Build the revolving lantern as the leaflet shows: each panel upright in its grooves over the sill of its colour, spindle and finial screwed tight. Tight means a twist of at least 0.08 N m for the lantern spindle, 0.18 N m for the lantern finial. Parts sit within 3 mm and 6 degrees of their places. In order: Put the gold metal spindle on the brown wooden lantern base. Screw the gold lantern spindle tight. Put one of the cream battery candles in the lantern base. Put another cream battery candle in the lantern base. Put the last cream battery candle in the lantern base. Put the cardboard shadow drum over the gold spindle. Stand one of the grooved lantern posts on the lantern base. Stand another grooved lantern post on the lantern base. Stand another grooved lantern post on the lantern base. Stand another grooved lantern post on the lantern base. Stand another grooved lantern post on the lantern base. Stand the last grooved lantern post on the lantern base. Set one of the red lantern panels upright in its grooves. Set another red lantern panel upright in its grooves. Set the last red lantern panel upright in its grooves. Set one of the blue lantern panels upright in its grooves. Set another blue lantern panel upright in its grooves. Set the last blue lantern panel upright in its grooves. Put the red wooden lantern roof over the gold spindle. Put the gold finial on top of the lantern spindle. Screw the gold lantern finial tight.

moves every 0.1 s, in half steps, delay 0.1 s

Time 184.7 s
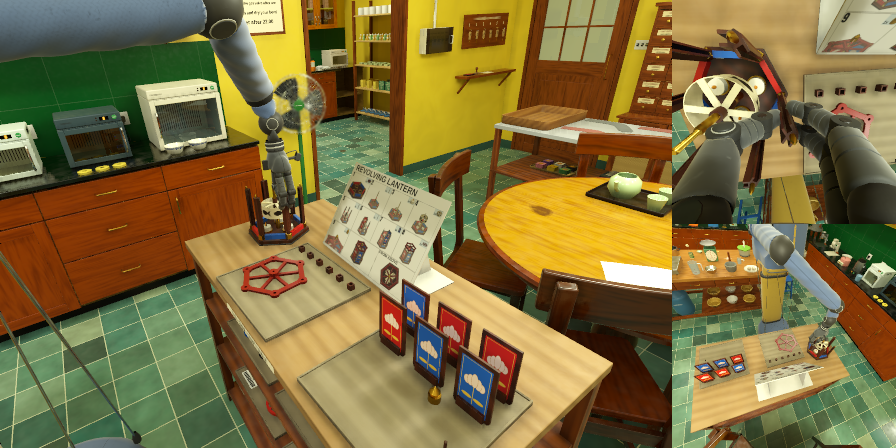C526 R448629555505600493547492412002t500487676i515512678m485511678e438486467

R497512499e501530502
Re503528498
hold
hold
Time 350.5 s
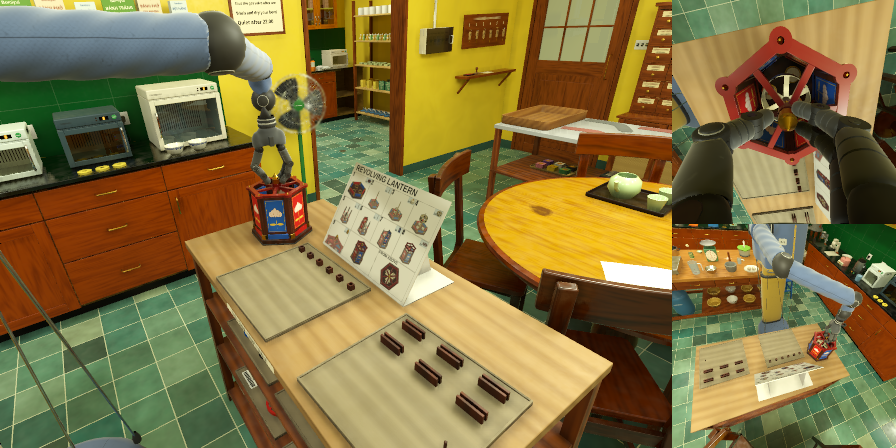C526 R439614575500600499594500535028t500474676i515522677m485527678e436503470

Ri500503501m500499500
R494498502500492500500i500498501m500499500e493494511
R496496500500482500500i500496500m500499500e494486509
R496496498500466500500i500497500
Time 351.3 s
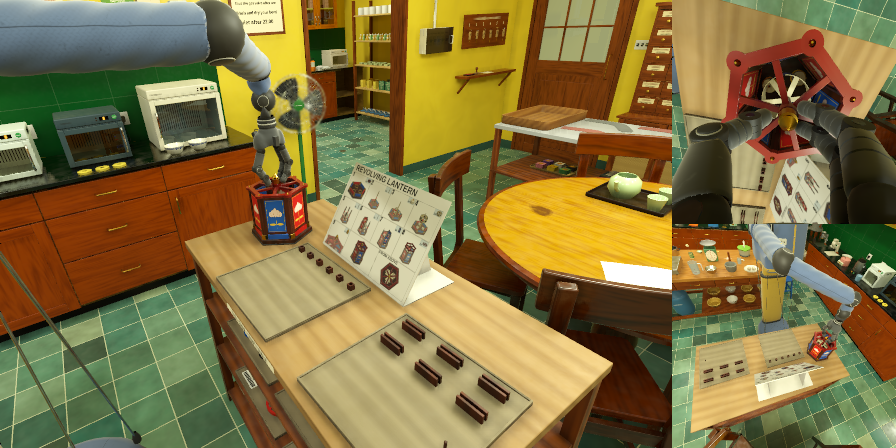C526 R439614574500600500567500574031t500473676i515526678m485526678e437498470

R501496497498398501500
R500496500498398501500e490464514
R502498499500398500500
R503496501500400500500
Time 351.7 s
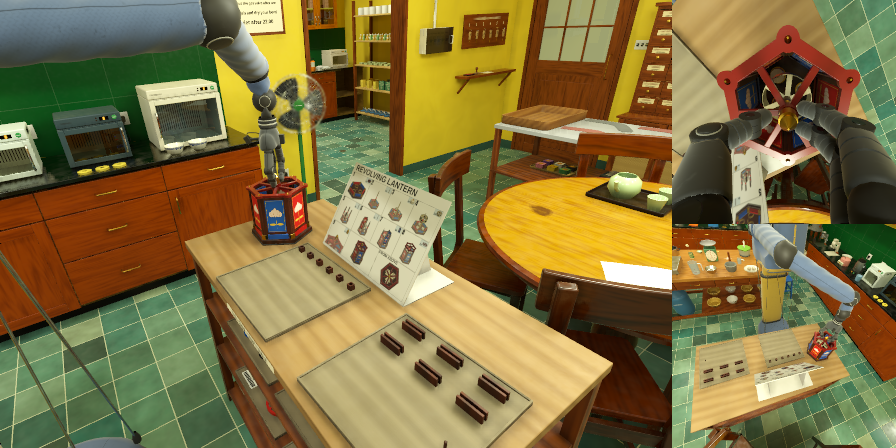C526 R440614574500600500498500600031t500473676i515526678m485526678e435490471

R501496502498400501500e479466523
R499498503498398501500
R500496504500398500500
R499496503500398500500
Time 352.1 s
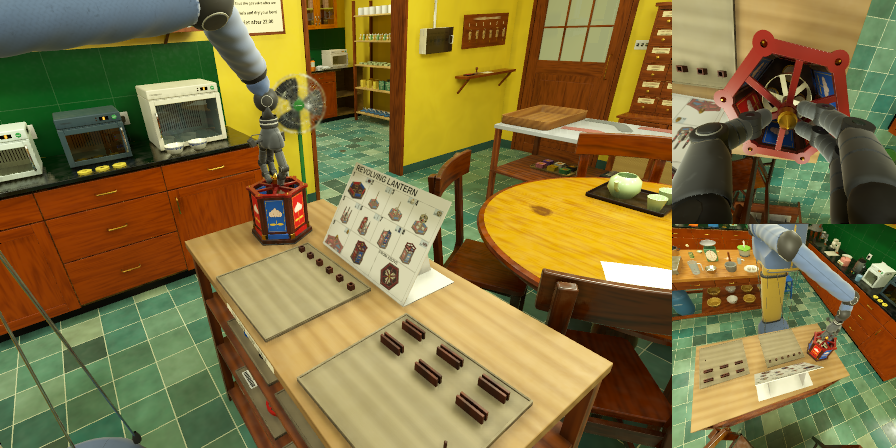C526 R441614574500600500430500571031t500473676i515526678m485526678e432482474

R499494503498400501500e473464524
R498498501498400501500
R496496505500398500500
R497498502500398500500
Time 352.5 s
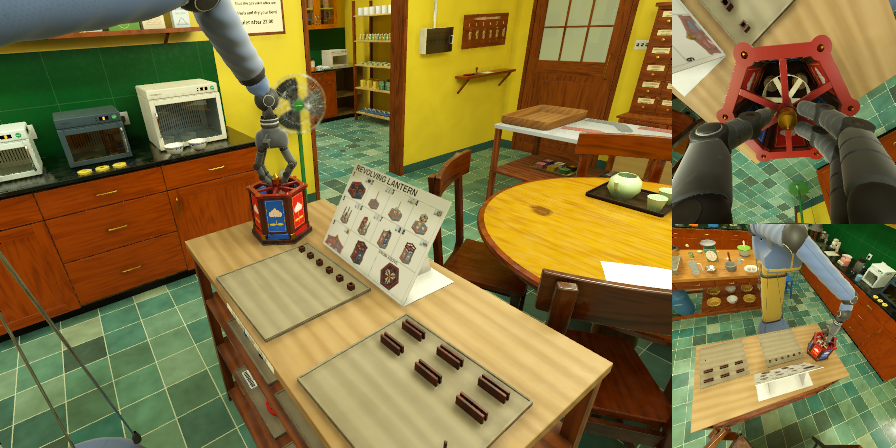C526 R441614575500600499400500504031t500473676i515526678m485526678e428473478

R497496502500400500500e466470529
R497496502500400500500
R495494503500398500500
R497496502500400500500
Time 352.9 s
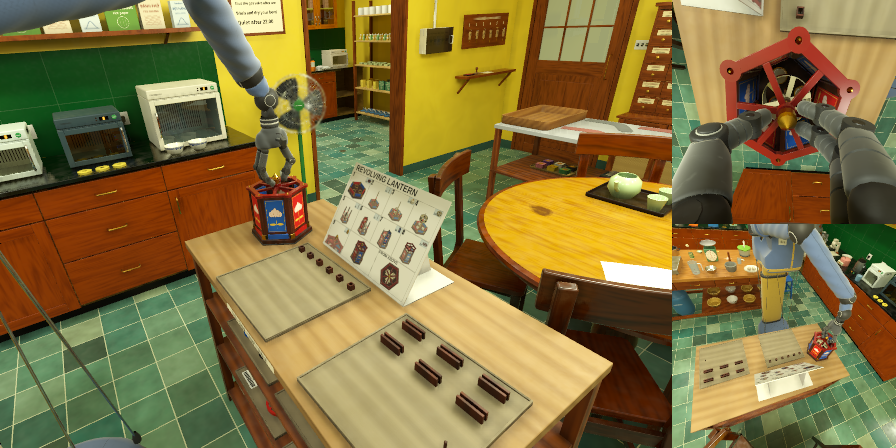C526 R441614575500600500424500435031t500473676i515526678m485526678e421465483

R496498500500402500500e480492517
R496496500500404500500e492504510
R496498500500404500500e499512506
R496498500500404500500e498514508
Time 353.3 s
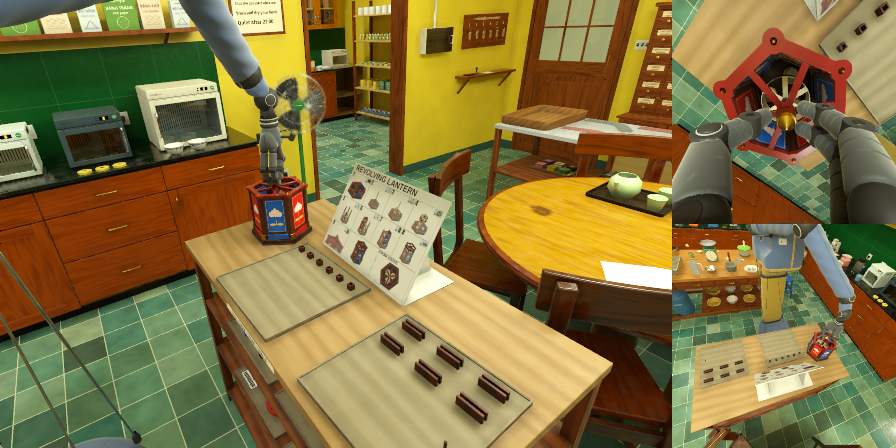C526 R441614575500600500487500401031t500473676i515526678m485526678e417460485

R494498499499404498500e500512504
R493496500499404498500e500512504
R493498500498404501500e499512506
R494498499498406501500t500504500i500495500m500495500e500514504
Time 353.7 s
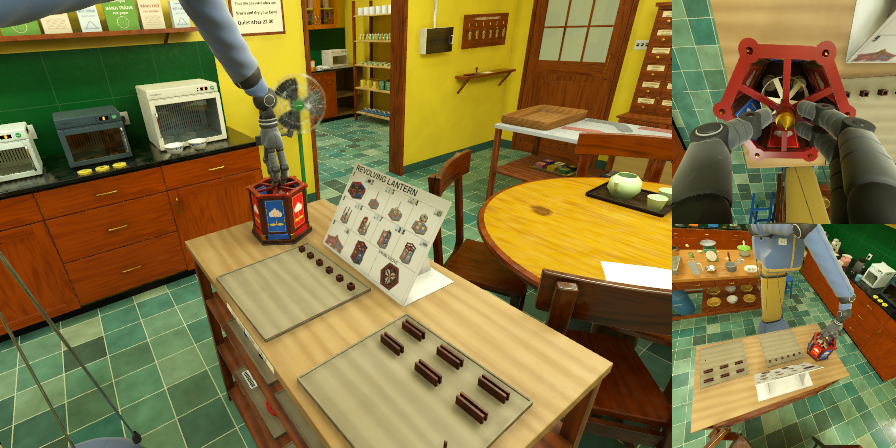C526 R440614575500600500547500412031t500473676i515526678m485526678e417460485

R496498498498418501500e509522499
R496498498500436500500i500495500m500495500e517528494
R496498498500454500500t500504501i500495500m500495500e516526495
R497498499499474498500t500504501i500495500m500495500e512528497
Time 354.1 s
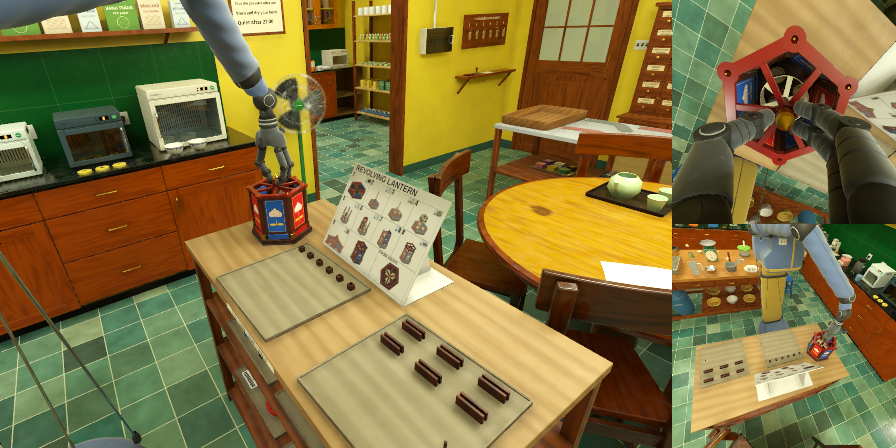C526 R440614575500600500591500458022t500476676i515521678m485521678e419462484

R496496500499498498500t500501500i500495500m500495500e516534495
R497498499500518500500t500499500i500495500m500495500e524544489
R499498498500538500500t500503499i500499499m500498499e531558485
R497498499500554500500t500512496i500494497m500493497e537572479
